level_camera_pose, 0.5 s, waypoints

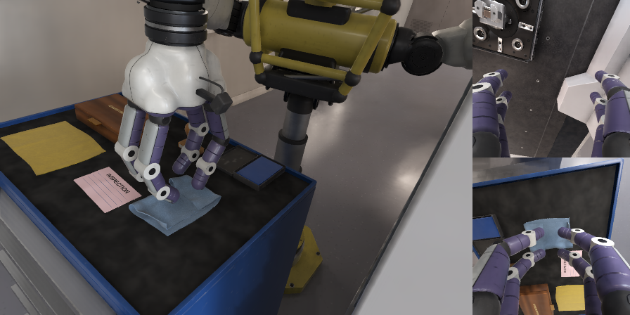R -72 344 459, 0 100 0, -72 0 -70, 30, tips 29 -28 235, 29 28 235, -29 28 235, -29 -28 235. L 902 283 401, 0 100 0, -91 0 41, 202, tips 29 117 235, 29 -117 234, -29 -117 234, -29 117 234. Camera 417, 6 54 84, 99 -10 0
R482586365500600500428500430030t500500500i500500500m500500500r500500500 L725571350500600500409500541202t500500500i500500500m500500500r500500500

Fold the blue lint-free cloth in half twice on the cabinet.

R480595364500600500428500430030t500499500r500499500
